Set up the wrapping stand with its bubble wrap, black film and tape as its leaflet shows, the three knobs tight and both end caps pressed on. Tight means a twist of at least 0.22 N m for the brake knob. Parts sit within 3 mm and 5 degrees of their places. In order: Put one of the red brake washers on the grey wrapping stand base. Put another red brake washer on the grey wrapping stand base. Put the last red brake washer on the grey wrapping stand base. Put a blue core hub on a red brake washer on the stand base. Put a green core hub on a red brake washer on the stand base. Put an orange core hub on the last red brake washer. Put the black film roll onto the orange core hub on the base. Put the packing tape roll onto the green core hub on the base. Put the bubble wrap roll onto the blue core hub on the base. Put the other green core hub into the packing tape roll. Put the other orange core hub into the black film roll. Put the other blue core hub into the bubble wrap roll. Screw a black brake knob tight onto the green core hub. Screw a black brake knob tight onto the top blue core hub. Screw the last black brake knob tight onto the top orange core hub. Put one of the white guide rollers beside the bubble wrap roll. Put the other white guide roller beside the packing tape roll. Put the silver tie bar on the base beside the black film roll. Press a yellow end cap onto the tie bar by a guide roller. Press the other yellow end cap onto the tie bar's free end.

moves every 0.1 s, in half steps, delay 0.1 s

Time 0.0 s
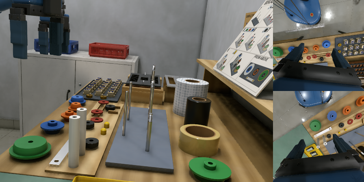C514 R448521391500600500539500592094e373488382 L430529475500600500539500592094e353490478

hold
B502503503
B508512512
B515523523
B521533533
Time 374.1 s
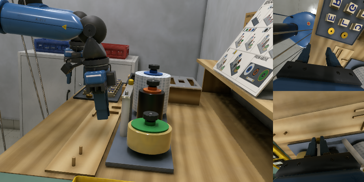C514 R481560418518598499506500600015e392491418 L446559495499600501600501504052e383487543

R500442496
R501442498
R503442499
R506444496
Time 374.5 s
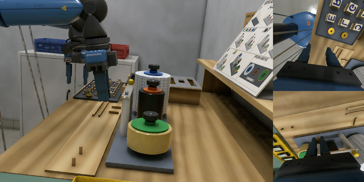C514 R482547418518598499506500600015e391491418 L446559495499600501600501504052e383487543

R511448496
R519456495
R527466492
R533482490
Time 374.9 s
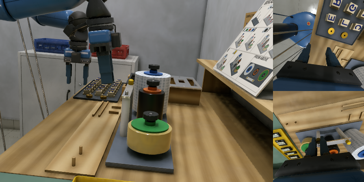C514 R485536417518598499506500600015e397492418 L446559495499600501600501504052e383487543

R536496492
R533502495
R528504495
R523506497
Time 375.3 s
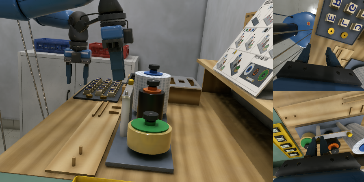C514 R492535415518598499506500600015e404491418 L446559495499600501600501504052e383487543

R518504499
R513504499
R509504499
R504504500
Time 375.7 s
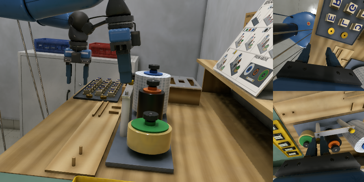C514 R496537414518598499506500600015e407491418 L446559495499600501600501504052e383487543

R501506498
R498508499
R498508499
hold
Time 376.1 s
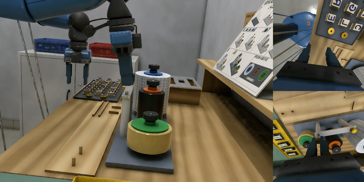C514 R496538414518598499506500600015e407491418 L446559495499600501600501504052e383487543

hold
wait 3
R499500502
R499502502
R499506502
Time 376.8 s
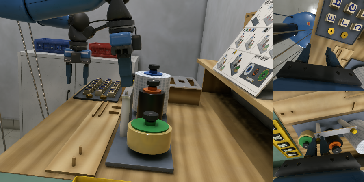C514 R496539414518598499506500600015e407491418 L446559495499600501600501504052e383487543

R500508500
R500508500
R500508500
R499508502
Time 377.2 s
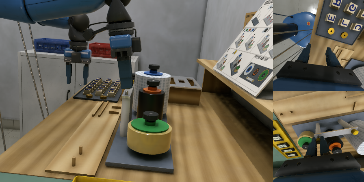C514 R496540414518598499506500600015e406491418 L446559495499600501600501504052e383487543

R499508502
R498506499
R498504499
R500504500
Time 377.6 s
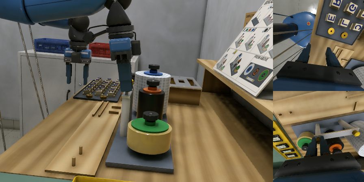C514 R496542415518598499506500600015e406491418 L446559495499600501600501504052e383487543

R500506500
R500504500
R500502500
R500502500
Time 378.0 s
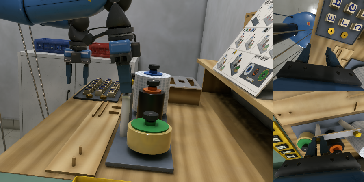C514 R496543415518598499506500600015e406491418 L446559495499600501600501504052e383487543

R500504500
hold
hold
hold
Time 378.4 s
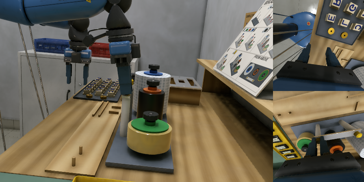C514 R496544414518598499506500600015e406491418 L446559495499600501600501504052e383487543

hold
R499502502
hold
R500504500
R500504500
R498504499
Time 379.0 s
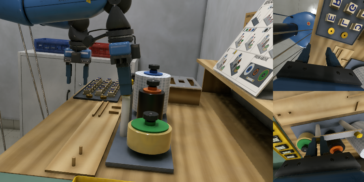C514 R496544415518598499506500600015e406491418 L446559495499600501600501504052e383487543

R498506499
R498508499
R500510500
hold
R500512500
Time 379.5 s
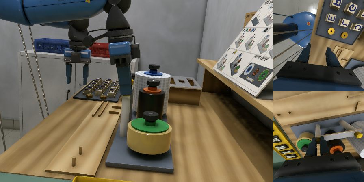C514 R496544415519598499506500600015e406491418 L445559495499600501600501504052e383487543

R500514500
hold
hold
hold
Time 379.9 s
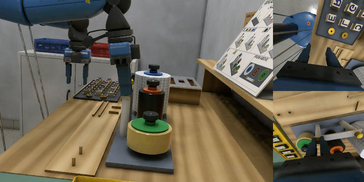C514 R496544415519598499506500600015e406491418 L445559495499600501600501504052e383487543

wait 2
R500510500
R500508500
R500506500
R500502500
R500500500
R500500500
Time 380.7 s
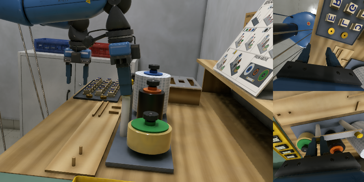C514 R496544414518598499506500600015e406491418 L446559495499600501600501504052e383487543

R500498500
hold
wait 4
R499498502500502500519
hold
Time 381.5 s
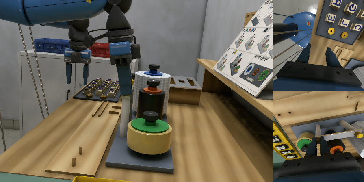C514 R496544414518598499506500600015e406491418 L446559495499600501600501504052e383487543

hold
hold
hold
hold
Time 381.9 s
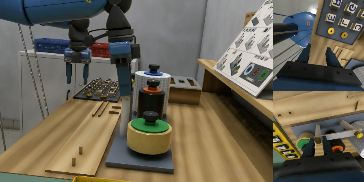C514 R496544415518598498507500600034e406491418 L446559495499600501600501504052e383487543

hold
hold
R494496498
R489490500
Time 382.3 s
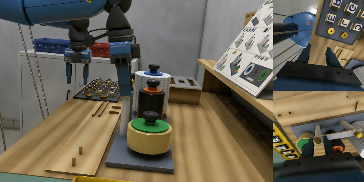C514 R496544414518598498507500600034e406491418 L446559495499600501600501504052e383487543

R480484500
R473478502
R466476498
R459480495
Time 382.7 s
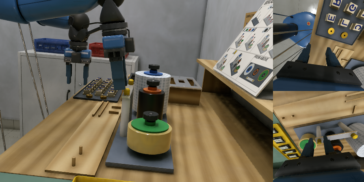C514 R490539414518598498507500600034e400492418 L446559495499600501600501504052e383487543

R454482491
R452484490500500500540
R451486488499500502540
R454490487499500502540
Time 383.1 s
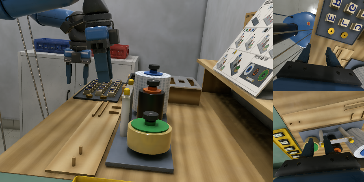C514 R479535412518598498507500600034e391491419 L446559495499600501600501504052e383487543

R455494487500500500540
R458496486500500500540
R464498487500500500540
R471498487499500502530
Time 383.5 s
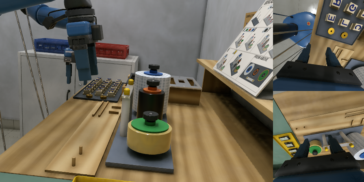C514 R470534409518598499507500600078e382490420 L446559495499600501600501504052e383487543

R476498490
R482500492500502500500
R487500494
R493498497
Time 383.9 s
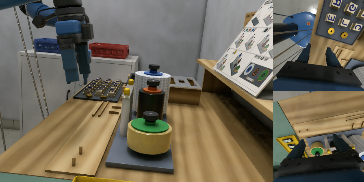C514 R466534407518598498507500600094e378489422 L446559495499600501600501504052e383487543

R496500498
hold
hold
hold
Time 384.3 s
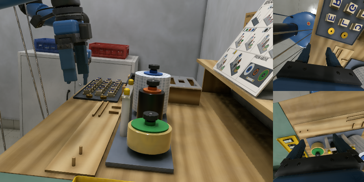C514 R465534407518598498507500600094e378489422 L446559495499600501600501504052e383487543

hold
hold
hold
hold
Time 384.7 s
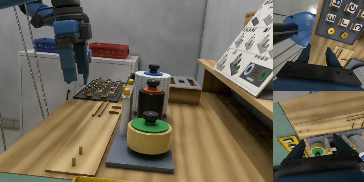C514 R465534407518598498507500600094e378489422 L446559495499600501600501504052e383487543

hold
hold
hold
hold
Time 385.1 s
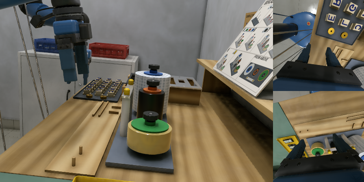C514 R465534407518598498507500600094e378489422 L446559495499600501600501504052e383487543

done
